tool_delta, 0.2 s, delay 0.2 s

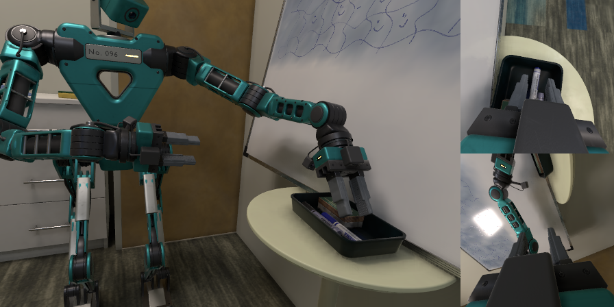R -79 139 601, 92 9 39, -18 96 21, 40. L 253 205 479, 16 79 -60, -97 0 -25, 35. Camera 891, 2 23 97, 100 -7 0

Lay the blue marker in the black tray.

R500500500 L505512445500500500500
